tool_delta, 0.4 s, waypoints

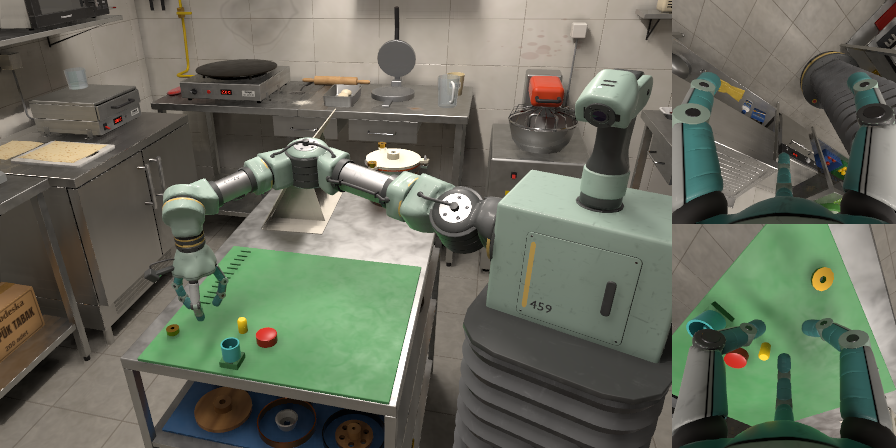R -311 691 961, 0 100 0, -12 0 99, 48, tips 0 -32 146, 27 16 147, -28 16 147. L 327 476 256, 0 100 0, -82 0 58, 142, tips 0 82 147, 71 -41 147, -71 -41 147. Base. Camera 779, -1 46 89, 100 3 0

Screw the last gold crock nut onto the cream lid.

R575517511500500499499t500500500i499500500m501499500 L500500500 B500500500
